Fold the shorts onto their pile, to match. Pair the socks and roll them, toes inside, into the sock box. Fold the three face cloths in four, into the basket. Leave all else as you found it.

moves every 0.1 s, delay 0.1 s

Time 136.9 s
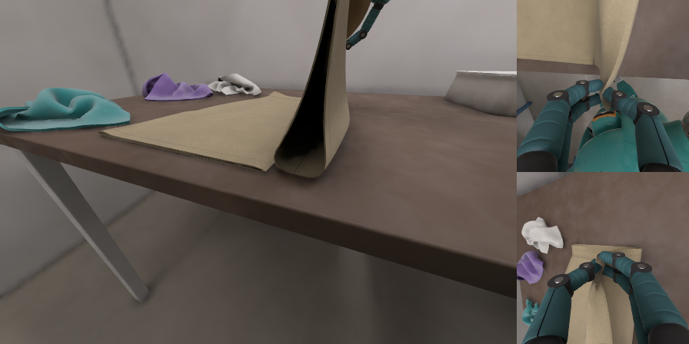C531 R556486389473586542587541472000t500491645i512503646m488504647e614445303 L514463286500600500593500462000t500508643i512492645m488493644e440410274 E478532

R503500497 L505500497 B505505498
R502500498 L504500497 B505504498
R502500498 L503500497 B504504498
R503500499 L504500498 B504503498
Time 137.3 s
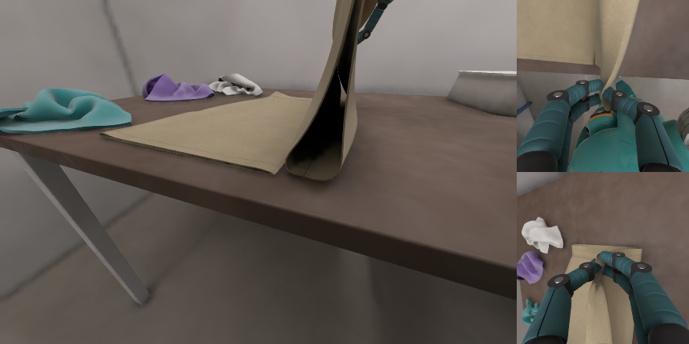C531 R557486388472586542587541473000t500491645i512503646m488504647e615445302 L516463285500600500593500463000t500508643i512492645m488493644e442410274 E478532

R502500499 L503500498500499500500 B503503499
R502500499 L502499499 B502502499
L502499499 B502501499
hold
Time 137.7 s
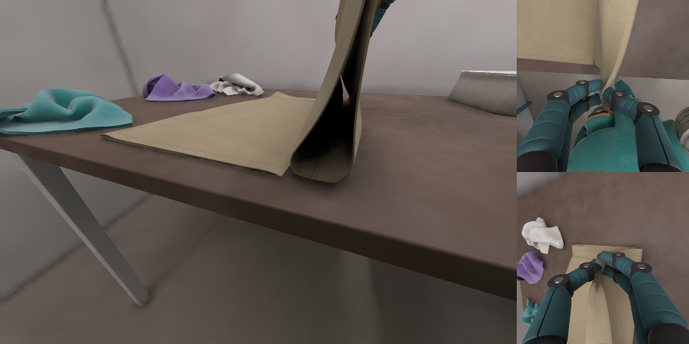C531 R558486387472586542587541473000t500491645i512503646m488504647e616444301 L517463284500600500593500464000t500508643i512492645m488493644e443410273 E478532

R501500500500499500500 L501500499 B501501500
hold
hold
hold
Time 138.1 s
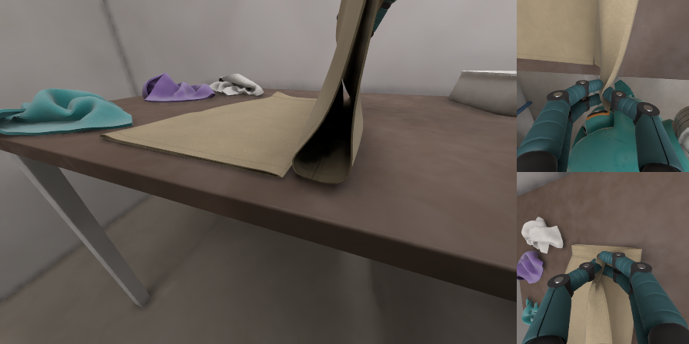C531 R558485387472586542587541473000t500491645i512503646m488504647e616444301 L517463284500600500593500464000t500508643i512492645m488493644e443409273 E478532

hold
hold
hold
hold
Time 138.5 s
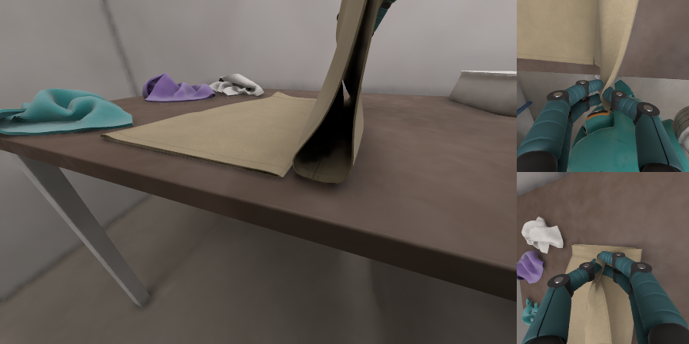C531 R558485387472586542587541473000t500491645i512503646m488504647e616444301 L517463284500600500593500464000t500508643i512492645m488493644e443409273 E478532

hold
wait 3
R499501501499500497500 L498501501499500498500
R497501501497501495500 L496503502499500497500
R495502502497501494500 L491505504498500496500
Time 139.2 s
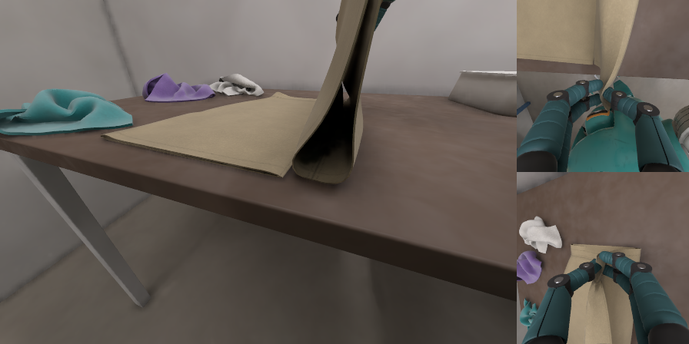C531 R558486387475588540588537472000t500491645i512503646m488504647e614445303 L516463284502600499593498464000t500508643i512492645m488493644e441410274 E478532

R493503503497501494500 L488507505498500496500
R491505504497501494500 L485509506498500496500
R489506505497501494500 L483512507499500496500
R488507505497501494500 L480514509499500496500
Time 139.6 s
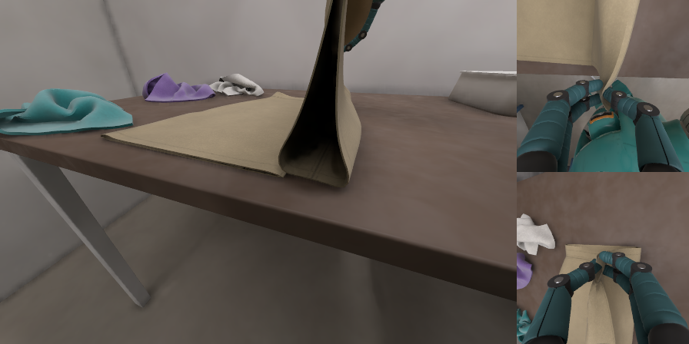C531 R554488389484592536591528469000t500491645i512503646m488504647e608449309 L511467287508600497593491464000t500508643i512492645m488493644e432415275 E478532

R487507506496501494500 L478514510498500496500
R486508506496501494500 L477515511498500496500
R485509506497501494500 L476516511498500496500
R485509506498501494500 L476517511498500496500
